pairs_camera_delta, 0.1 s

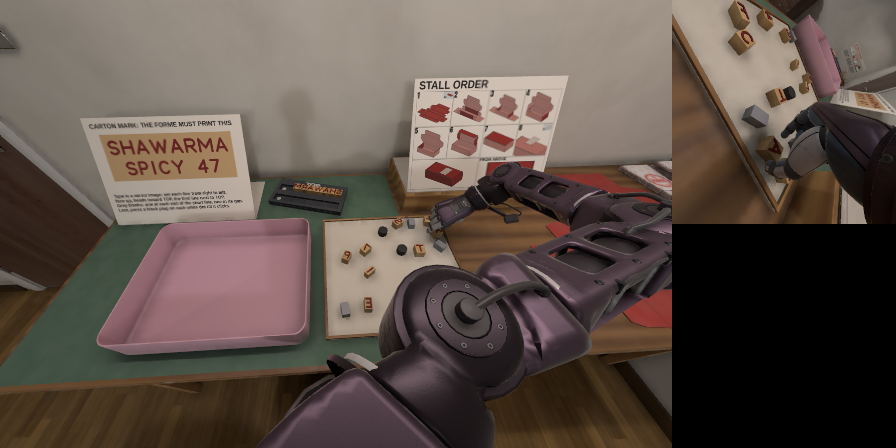R 289 12 639, -9 43 90, -94 25 -22, 23, tips 13 14 105, 12 64 106, 5 36 62, -9 34 55, -18 33 50. Base. Head -49 49. Camera 527, 0 -66 -75

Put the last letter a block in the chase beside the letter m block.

position x=-1 y=+7 z=+7 rotation rx=+0.1 ry=+0.1 rz=-0.1 grip=-1 thumb thumb_x=+0 thumb_y=+0 thumb_z=+0 index index_x=+0 index_y=+0 index_z=+0 middle middle_x=+0 middle_y=+0 middle_z=+0 ring ring_x=+0 ring_y=+0 ring_z=+0 little little_x=+0 little_y=+0 little_z=+0 | base forward=+0 left=+0 turn_left=+0.0 | head pan=+0.1 tilt=+0.0
